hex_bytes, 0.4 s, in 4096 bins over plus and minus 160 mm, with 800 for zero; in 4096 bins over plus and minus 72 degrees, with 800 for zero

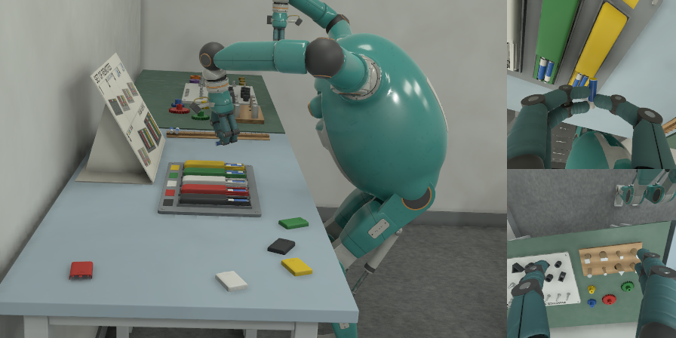R 106 307 2512, 0 100 0, -2 0 -100, 126, tips 0 -75 146, 12 74 147, -12 74 147. L -49 456 1734, 17 98 13, -46 -4 89, 4, tips 0 12 130, 12 -9 131, -12 -10 131. Base. Camera 537, 2 29 96, 100 -6 0

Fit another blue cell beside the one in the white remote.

8008008008008008000008008008008008008008008008008B92C07B789E7A99BDFFF800800800800800800800800800800800800
